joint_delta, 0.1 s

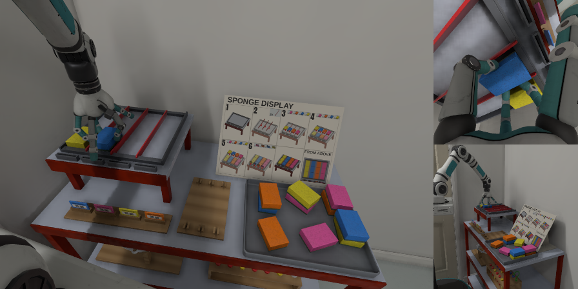R joints -34 32 101 0 46 -65, 508 308 198, 0 0 -100, -16 99 0, 55, tips 0 -35 146, 111 -36 131, 21 29 146, -21 29 146, -109 -36 133. Torso joints 759. Base. Camera 99 -156 596, 76 20 -62, 29 -96 5

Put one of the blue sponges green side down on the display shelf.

R500503499500497500499t500500499i500500500m500500500r500499500l498500498 B500500500
